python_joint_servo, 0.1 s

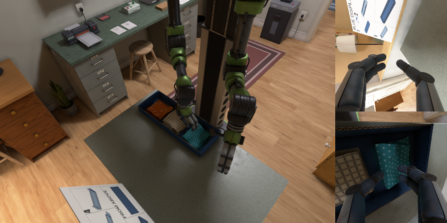R joints -53 17 72 -7 -99 -38, 373 234 58, -1 45 -89, -1 89 45, 30, tips 0 -24 146, 12 23 146, -12 23 146. L joints 37 0 116 5 -91 -12, 532 536 259, 83 37 -42, -38 -17 -91, 22, tips 0 20 146, 12 -19 147, -12 -19 147. Torso joints 758. Base. Camera 848 657 950, -39 -51 -77, -74 67 -7
right.servo_j([-0.932, 0.302, 1.255, -0.125, -1.722, -0.655])
right.gripper.move(0.030)
right.move_thumb(0.000, -0.024, 0.146)
right.move_index(0.012, 0.023, 0.146)
right.move_middle(-0.012, 0.023, 0.146)
left.servo_j([0.643, 0.007, 2.025, 0.082, -1.587, -0.208])
left.gripper.move(0.022)
left.move_thumb(0.000, 0.020, 0.146)
left.move_index(0.012, -0.019, 0.147)
left.move_middle(-0.012, -0.019, 0.147)
torso.move(0.758)
base.move(0.000, 0.000, 0.000)

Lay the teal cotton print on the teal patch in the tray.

right.servo_j([-0.926, 0.287, 1.370, -0.129, -1.822, -0.675])
right.move_thumb(0.000, -0.024, 0.145)
right.move_index(0.012, 0.023, 0.147)
right.move_middle(-0.012, 0.024, 0.146)
left.gripper.move(0.023)
left.move_thumb(0.000, 0.021, 0.146)
left.move_index(0.012, -0.020, 0.147)
